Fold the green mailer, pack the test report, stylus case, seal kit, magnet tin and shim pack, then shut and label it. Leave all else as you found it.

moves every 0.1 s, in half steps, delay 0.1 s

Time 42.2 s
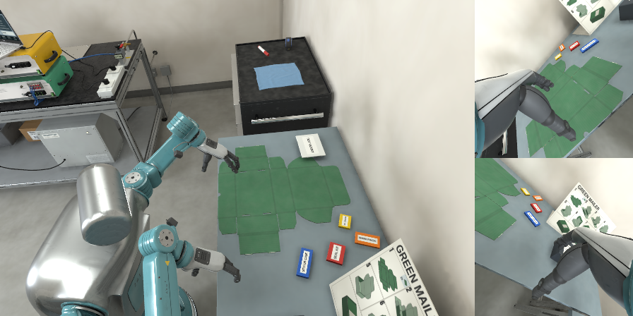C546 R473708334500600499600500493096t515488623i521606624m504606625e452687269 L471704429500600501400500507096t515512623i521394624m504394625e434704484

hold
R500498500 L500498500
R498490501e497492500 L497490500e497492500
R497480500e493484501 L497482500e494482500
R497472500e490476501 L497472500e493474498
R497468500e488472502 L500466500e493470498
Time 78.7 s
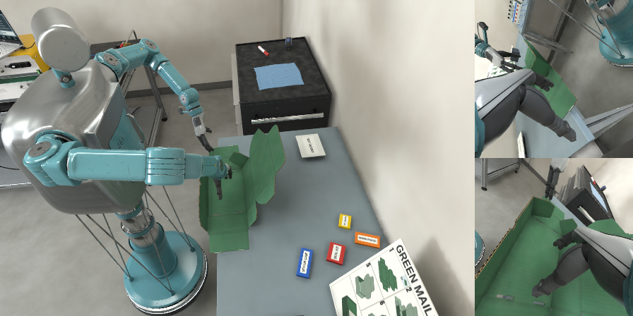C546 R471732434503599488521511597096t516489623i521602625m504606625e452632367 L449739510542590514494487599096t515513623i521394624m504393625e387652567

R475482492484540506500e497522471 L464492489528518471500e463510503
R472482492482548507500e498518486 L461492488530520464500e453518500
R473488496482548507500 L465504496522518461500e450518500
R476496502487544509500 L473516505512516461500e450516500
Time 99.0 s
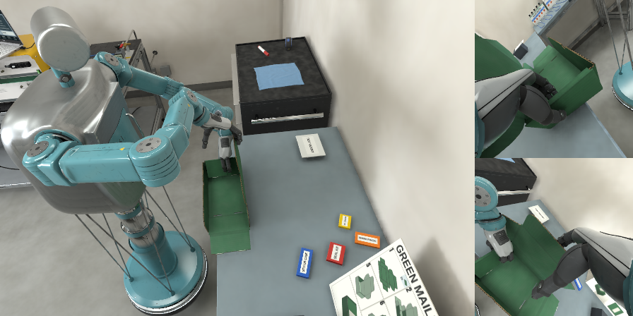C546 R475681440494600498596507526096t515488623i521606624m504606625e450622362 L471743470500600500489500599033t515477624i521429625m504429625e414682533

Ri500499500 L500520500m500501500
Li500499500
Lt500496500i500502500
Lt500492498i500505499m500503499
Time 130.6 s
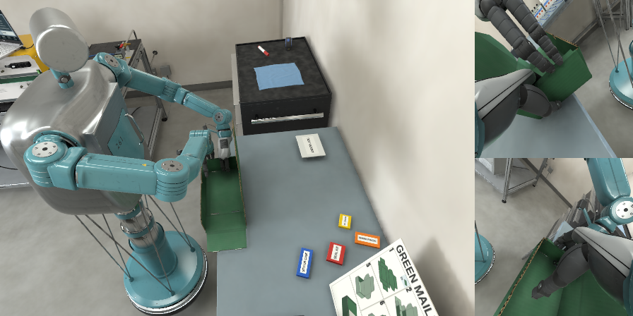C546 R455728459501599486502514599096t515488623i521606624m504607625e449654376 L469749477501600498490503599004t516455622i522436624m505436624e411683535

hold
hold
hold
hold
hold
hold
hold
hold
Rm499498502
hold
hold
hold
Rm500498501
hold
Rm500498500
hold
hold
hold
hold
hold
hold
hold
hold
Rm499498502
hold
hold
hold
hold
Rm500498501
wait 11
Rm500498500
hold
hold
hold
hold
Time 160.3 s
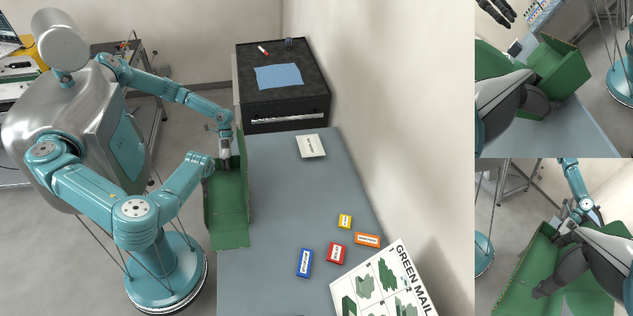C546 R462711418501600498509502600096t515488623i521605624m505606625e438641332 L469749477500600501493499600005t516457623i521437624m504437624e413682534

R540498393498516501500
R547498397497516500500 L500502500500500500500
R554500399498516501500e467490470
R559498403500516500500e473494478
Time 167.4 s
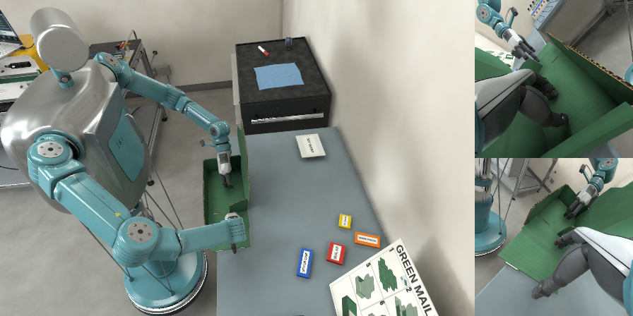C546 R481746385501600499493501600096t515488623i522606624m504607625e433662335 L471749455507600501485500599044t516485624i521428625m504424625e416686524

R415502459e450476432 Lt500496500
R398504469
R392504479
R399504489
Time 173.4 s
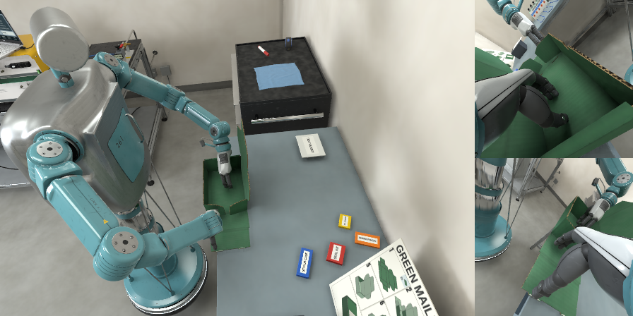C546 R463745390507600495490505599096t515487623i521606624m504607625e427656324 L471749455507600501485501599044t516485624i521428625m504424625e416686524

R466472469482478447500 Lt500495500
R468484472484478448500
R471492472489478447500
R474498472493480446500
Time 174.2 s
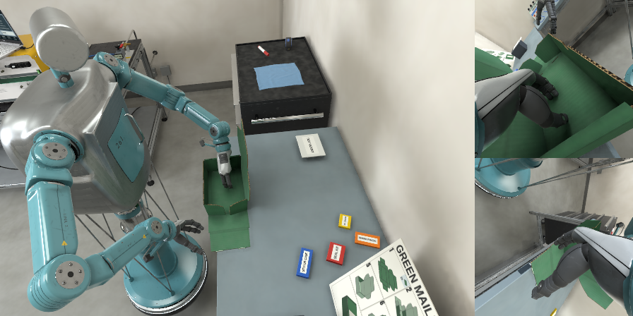C546 R452738378574566491480535591096t515487623i521606624m504607625e401654308 L471749455508600501485501599044t515485624i521428625m504424625e416686524

R490542488507488471500
R492542491506490474500
R496544493505492478500
R500544497504492480500
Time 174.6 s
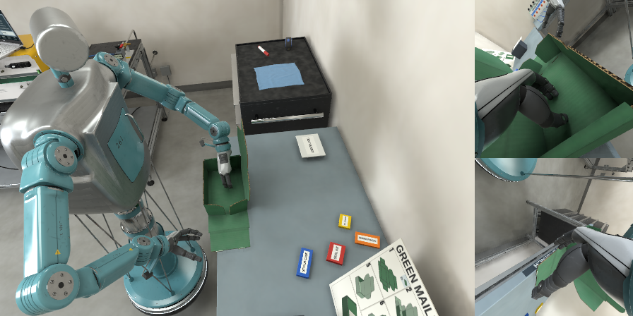C546 R450745375587550500480535591096t515487623i521606624m504607625e391663308 L471749455507600501485501599044t515485624i521428625m504424625e416686524

R503544495504494483500
R515540496504494486500
R542532503502494490500
R562516508
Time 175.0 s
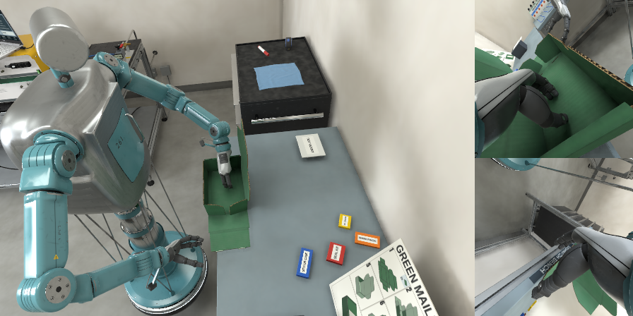C546 R450754374592539506480535591096t515487623i521606624m504607625e384672312 L471749455508600501485501599044t515485624i521428625m504424625e416686524

R555494506502500499500
R535470501507500502500
R518438500517502504500
R508418506528504511500
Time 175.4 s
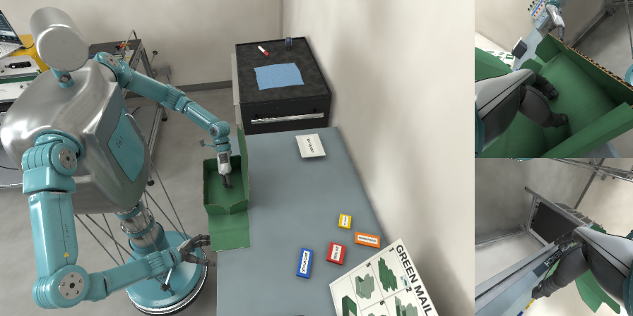C546 R460753376593537508479533592096t515487623i521606624m504607625e390673314 L471749455507600501485501599044t515485624i521428625m504424625e416686524

R499420524538508517500m500499500
R497430542546510524500
R496438564547510531500
R498454565537508534500m498500500
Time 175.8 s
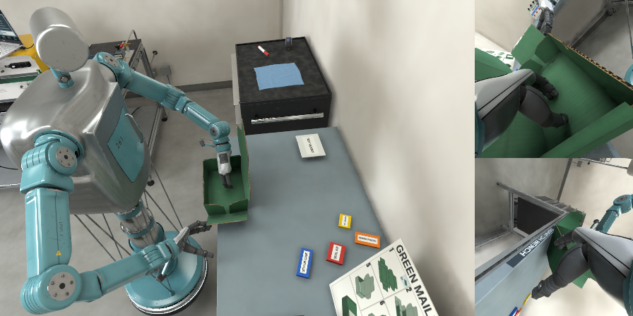C546 R460737380589545513482507598096t515487623i521606624m506606625e392663308 L471749455508600501485501599044t515485624i521428625m504424625e416686524

R502472548520506527500m498500500
R506484532508504522500m498501500
R503488529503500521500m498501500
R501486528503500521500e535482501
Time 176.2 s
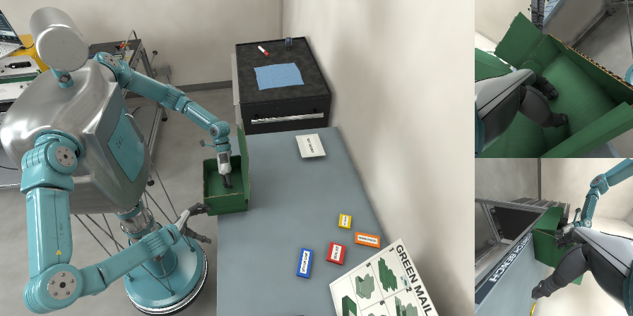C546 R459731390579559518488487598096t515487623i521606624m504605625e393664309 L471749455508600501485501599044t515485624i521428625m504424625e416686524

R502486527503500521500m499502500
R503494516501502517500m500502500
R502498506499500508500
hold
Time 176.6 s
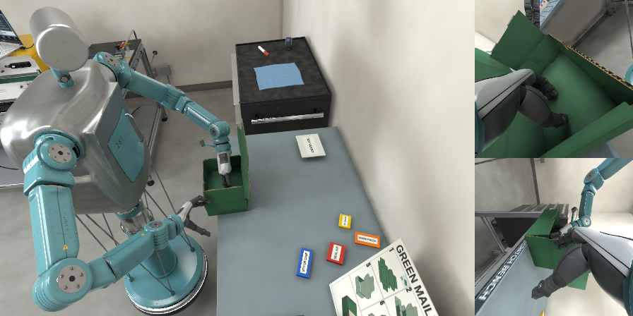C546 R459728395570569519490483598096t515488623i521606624m503606626e401660309 L471749455507600501485501599044t515485624i521428625m504424625e416686524

Rm501501499
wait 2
Rm501502500
hold
Rm501501500
Rt500502501i500499501m501500500
R507500502498500507500t500513502i500489502m500494500 L494534508
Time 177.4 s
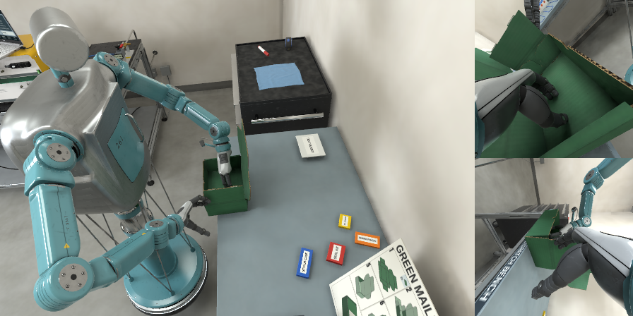C546 R458728395569570519490484598096t515488623i521606624m504607625e401659309 L471749455508600501485501599044t515485624i521428625m504424625e416686524

R515494503496498517500t500518502i500483502m500488500
R523488502494496521500i500487500m500488500
R521488500492496525500t500510500i500491500m500488500
R521490500492496525500t500510500i500490500m500488500 Lt500496500
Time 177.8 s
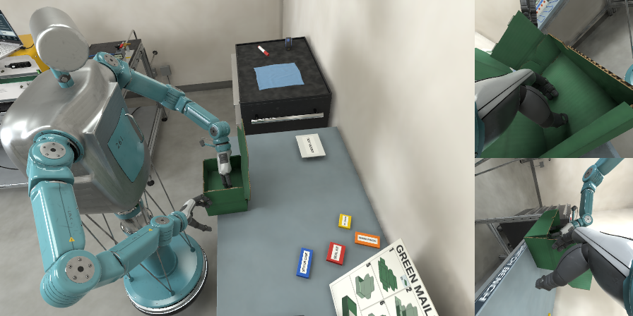C546 R460727395562576518490485598074t515504625i521590626m504595625e409652310 L471749455507600501485501599044t515485624i521428625m504424625e416686524

R527486501491496529500t500511500i500489500m500488500
R531484503489496536500t500510500i500490500m500488500
R538480504486496539500t500509500i500489500m500488500
R543478511485496541500t500508500i500494500m500495500e580412582
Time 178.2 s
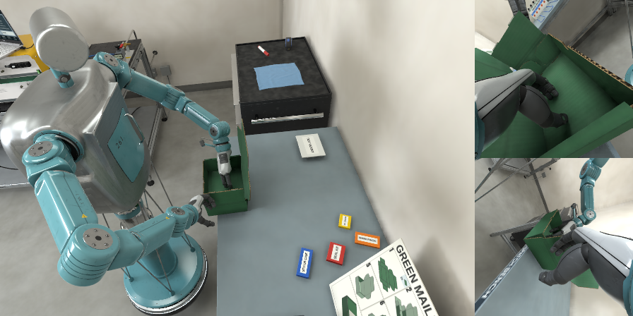C546 R464725395544588515489489599049t515516625i521578626m504580625e425636317 L471749455508600501485501599044t515485624i521428625m504424625e416686524

R545476516485496544500t500503500i500495500m500495500e570434585
R545476528484498545500m500499500e561450590
R544474546482500541500t500505499i500495499m500496500e557466598
R535478562486500530500t500502500i500500499m500498500e547486589
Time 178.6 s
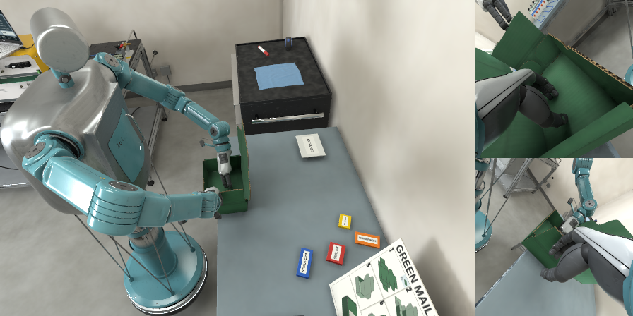C546 R471720398515599506489496599035t515522625i521570626m504572625e439622334 L471749455508600501485501599044t515485624i521428625m504424625e416686525

R518492571491500518500t500501500i500501500e533508564
R507510570e522526544
R503526563e517538533
R500540552e516544531
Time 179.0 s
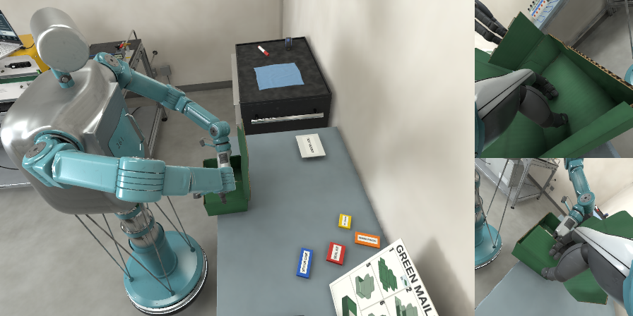C546 R475718411500600499489501599031t515524625i521570625m504569625e447622349 L471749455508600500485501599044t515485624i521428625m504424625e416686525

R500552540e513544531
R499548524m499503501e509538523
R501528510e505522512
Re500508500
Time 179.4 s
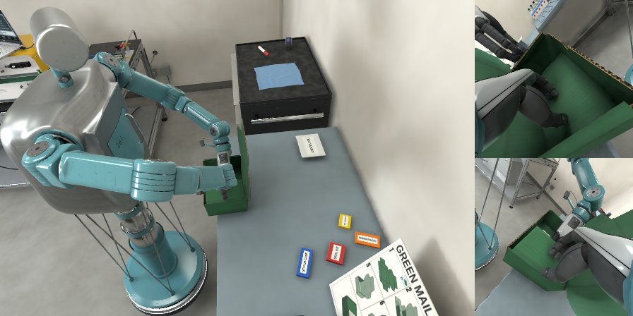C546 R474726420500600499489501599031t515524625i521569625m504570625e449631355 L471749455508600500485501599044t515484624i521427625m504424625e416686524

Ri501502500
Rm501500500
R503506497
R507520486 L491534508
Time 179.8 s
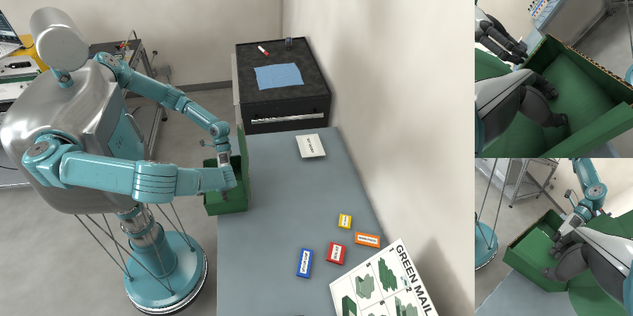C546 R474727420500600499489501599031t515524625i521570625m504570626e449631355 L471749455508600500485501599044t515484624i521427625m504424625e416686524

R511536475
R510550478
R507558489m499500500
R505564493
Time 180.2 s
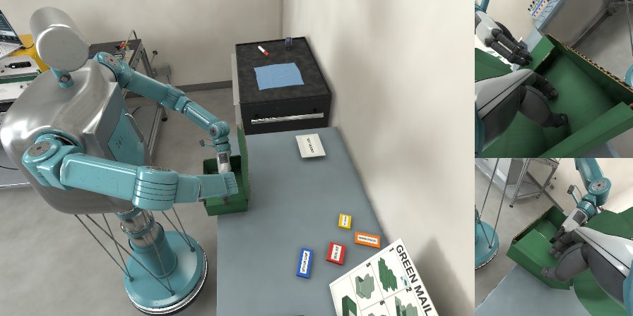C546 R475734417500600500489500599033t515523625i522571625m505572625e449639354 L471749455508600500485501599043t515484624i521427625m504424625e416686525

R505556496i499499500
R504546499
R504538499
R506524500m500498500
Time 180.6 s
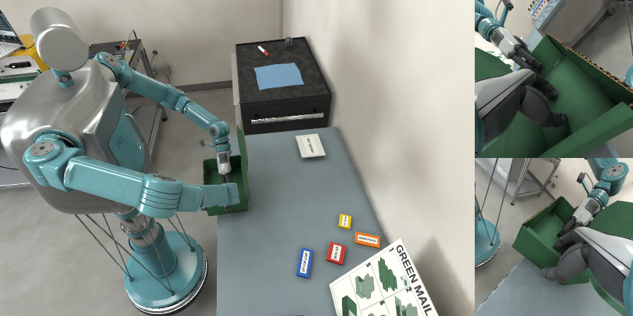C546 R475743417500600499489501599033t515523625i521571625m504571625e448646356 L471749455508600500485501599043t515484624i521427625m504424625e416686525

hold
Ri500498500
hold
Rt500504500i501500500
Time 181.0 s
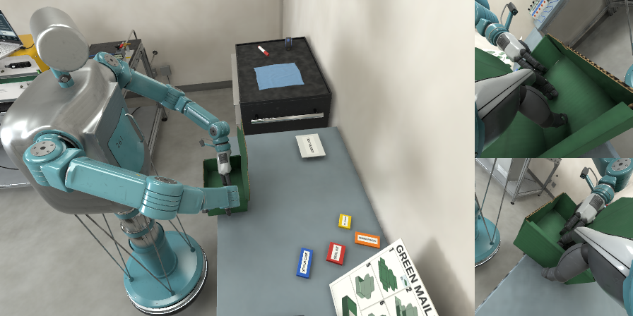C546 R476746417500600499489501599032t515523625i521571625m504571625e448648356 L471749455508600500485501599043t515484624i521427625m504424625e416686525

R503504497t500506500m501500500
R503506497t500506500i500501500
R502508496t500505500
R502506496t500505500m500499500
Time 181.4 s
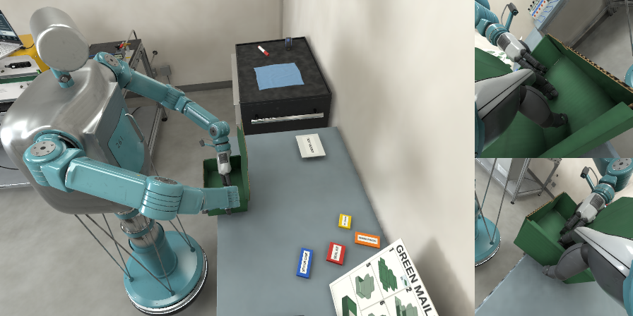C546 R476747417500600499489501599027t515529625i521572625m505571625e448648356 L471749455508600500485501599043t515484624i521427625m504424625e416686525

R502506493t500505500m499499500
Rt500505500
R503506495t500505500m500499500
Rt500503500
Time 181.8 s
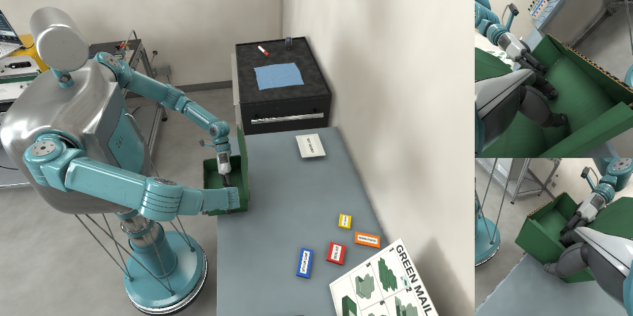C546 R476747416501600499489501599023t516535625i521573626m504573626e448649356 L471749455508600500485501599043t515484624i521427625m504424625e416686525

R503506495t501512495i500490498m500494498
Rt502524489i499481495m500489496
Rt504532483i499475492m500485495
hold
hold
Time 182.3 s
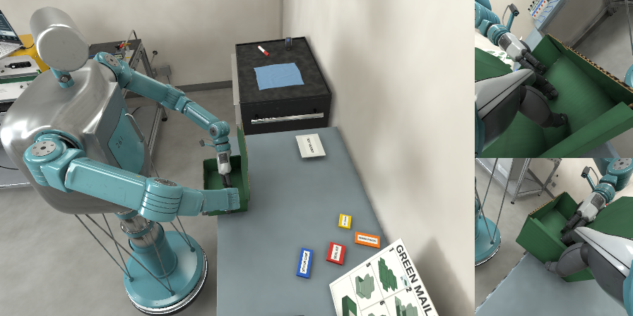C546 R476747415500600499489501599013t516540623i521567624m504568624e448649356 L471749455508600500485501599043t515484624i521427625m504424625e416686525

R501498507t503525487i500486496m500496499
hold
hold
R503506503t504528486i499484494m501493498
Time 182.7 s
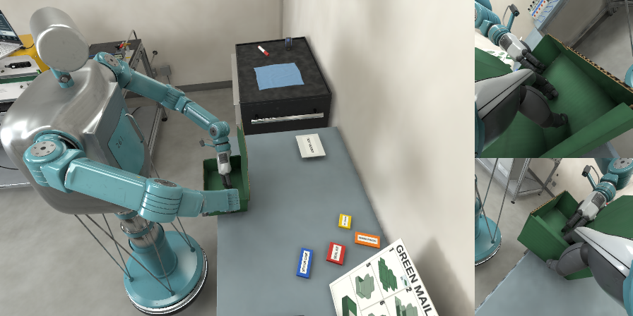C546 R476747415501600499489501599004t516544622i521562624m504563623e448649355 L471749455508600500485501599044t515485624i521428625m504424625e416686525

R503514500
R502518499
R500524497
R502528496
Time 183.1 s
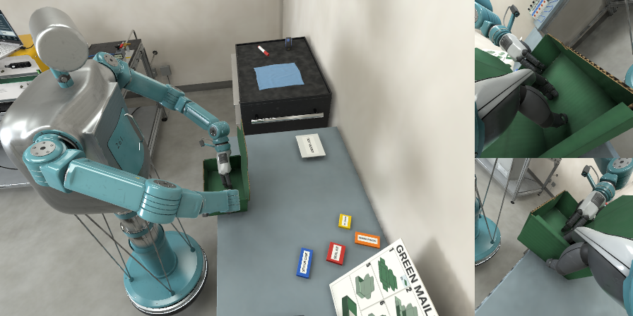C546 R476748414501600499489501599003t516544622i521562624m505563623e447650355 L471749455508600500485501599043t515484624i521427625m504424625e416686525

R502532493
R502536490
R502538487
R502538487
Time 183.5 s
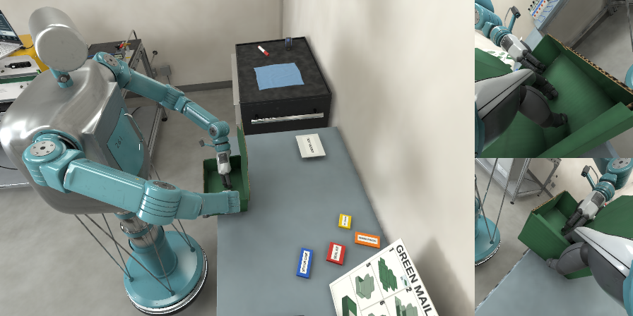C546 R476748414501600500489500599003t516545622i521563624m505564623e447651355 L471749455508600500485501599043t514484624i521427625m504424625e416686525

R502534487 Li501498500
R502534487
hold
Lt501497501i500500501
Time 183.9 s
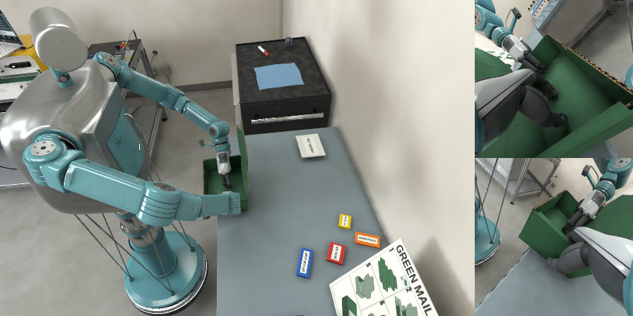C546 R476749414500600501489499599003t517547621i521564624m505565623e447652355 L471749455508600501485501599043t514483624i521426624m504424625e416686525

Lt501496500
R501532489 L495532507
R501520492 L500520506503498503500t501498500i501498500m500499500
R500508494 L502500506503496503500t501501501i501495501m500497501
R500506497 L504462505t501504501i501494501m500496501
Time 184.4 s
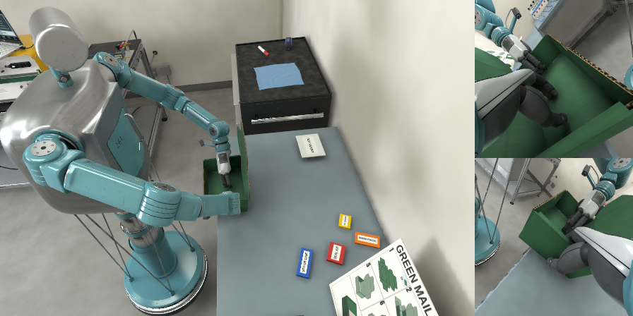C546 R476749414500600501489499599003t517547621i521565624m505565624e447651354 L471749455507600501484500599043t514482624i520425624m504424625e416686525

L504422502m500496500
L504398499
L501400504500498500500
L489416536500486506500
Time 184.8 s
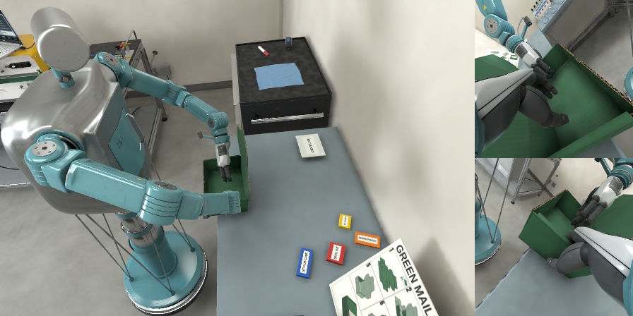C546 R476749414500600500489500599003t516547622i521565624m505565624e447651354 L472732456507600502483500599051t515486625i521420625m504420625e418680530

L471432571498472510500
L461446593496464511500
L461452599496460508500
L459466600498456507500
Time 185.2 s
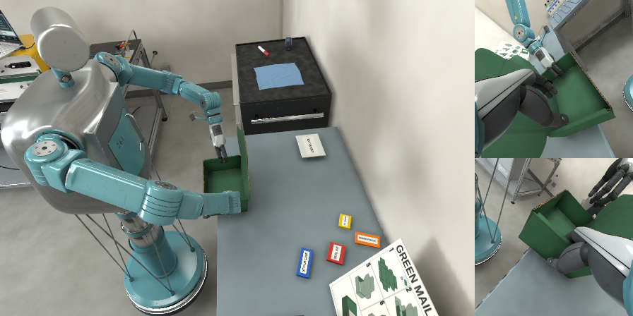C546 R476749414500600500489500599003t517547622i521565624m505565624e447651355 L465718471502600501463500593052t515486625i521420625m504419625e408674547

L456478603500452503500
L453488605501450502500e406434580
L452492601500450500500
L469496563498468501500
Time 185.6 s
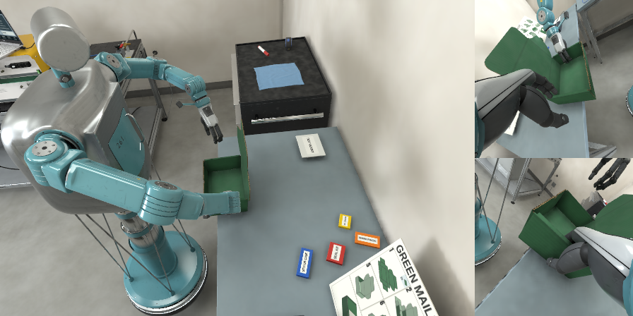C546 R476749414500600500489500599003t516547622i521565624m505565624e447651354 L457713490500600501436500577052t515486625i521420625m504419625e393665560

L488500520
L501502502501498502500
hold
hold
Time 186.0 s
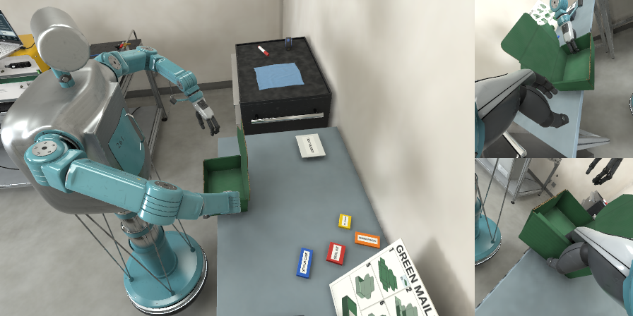C546 R476749414500600500489500599003t516547622i521565624m505565624e447651355 L453713498500600500426500567052t515486625i521420625m504419625e385658566

B501500500
B509499498
B523498494
B537496490
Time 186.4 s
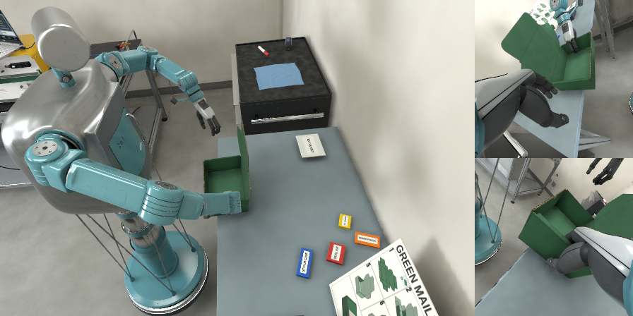C546 R478749413501600499489501599004t516547622i521565624m505566624e448651354 L455712498500600501426500567052t515486625i521420625m504419625e387658565

B548495487
B554494486
B554494486
B548495487
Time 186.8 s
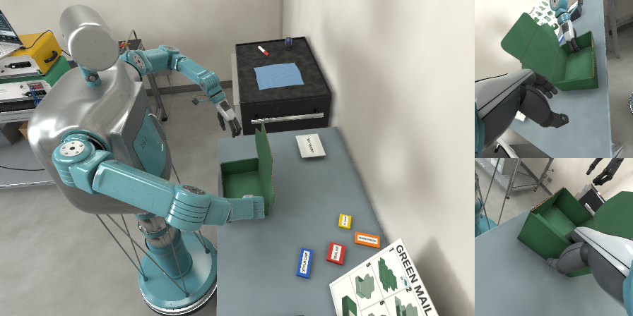C546 R499749407500600500493500600004t516547622i521564624m505566624e465651350 L479713492500600501429499570052t515486625i521420625m504419625e411658563

B536497490
L497500500 B521498494
hold
hold
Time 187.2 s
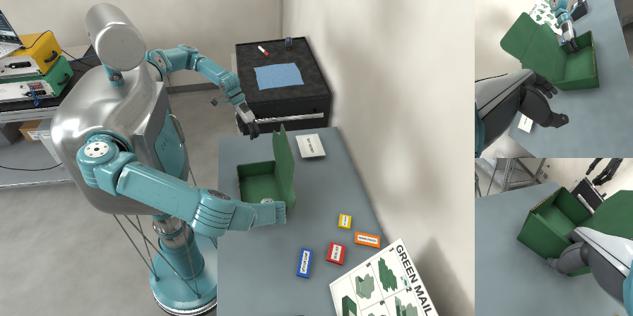C546 R513749403500600500496500600004t516547622i521564624m505566624e479651346 L495713488499600501431499572052t515486625i521420625m504419625e433658561

hold
Rt504526485m500490496
hold
hold
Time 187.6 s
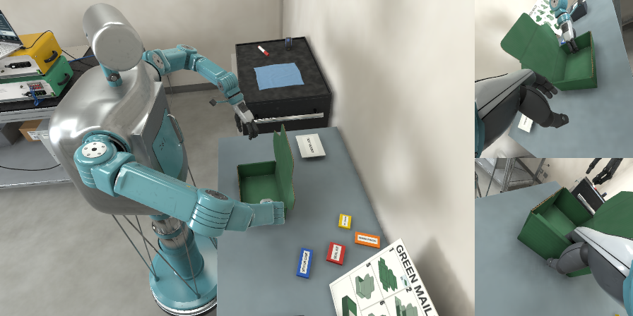C546 R512749403500600499496501600004t516547622i521564624m505566624e478651346 L494713489500600501431499572052t515486625i521420625m504419625e432658561

hold
R500500500500500500500
hold
hold
hold
